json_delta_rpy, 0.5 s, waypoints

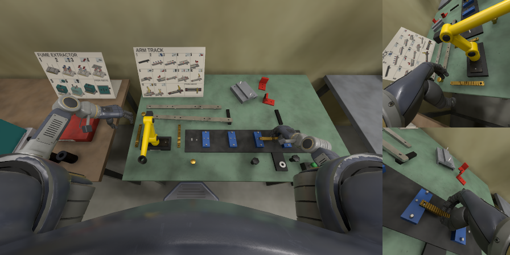R 400 -458 49, 4 4 -100, 100 -5 4, 12, tips 15 32 124, 23 58 125, 6 60 124, -10 43 56, -22 42 51. L 443 350 133, 0 0 -100, -50 87 0, 62, tips 15 -8 124, 24 -85 125, 7 -85 125, -10 -40 66, -21 -39 59. Base. Head 0 62. Camera 97 0 746, 47 0 -88, 0 -100 0

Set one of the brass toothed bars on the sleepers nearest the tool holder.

{"right": {"position": {"x": 0.0, "y": -0.1, "z": -0.1}, "rotation": {"roll": 0.0, "pitch": 0.1, "yaw": 0.1}, "grip": 0.16, "thumb": {"thumb_x": -0.1, "thumb_y": -2.9, "thumb_z": 0.0}, "index": {"index_x": 0.0, "index_y": 2.8, "index_z": 0.0}, "middle": {"middle_x": 0.1, "middle_y": 2.7, "middle_z": 0.1}, "ring": {"ring_x": -0.2, "ring_y": -0.6, "ring_z": -0.1}, "little": {"little_x": 0.4, "little_y": 0.0, "little_z": -0.1}}, "left": {"position": {"x": 0.2, "y": 0.0, "z": -0.2}, "grip": 0.65, "thumb": {"thumb_x": 0.1, "thumb_y": -0.1, "thumb_z": 0.0}, "index": {"index_x": 0.0, "index_y": -0.2, "index_z": 0.0}, "middle": {"middle_x": 0.0, "middle_y": -0.2, "middle_z": 0.0}, "ring": {"ring_x": -0.1, "ring_y": -0.1, "ring_z": -0.1}, "little": {"little_x": 0.3, "little_y": 0.0, "little_z": 0.0}}, "base": {"forward": 0.1, "left": -0.2, "turn_left": 0.0}, "head": {"pan": 0.0, "tilt": -0.1}}
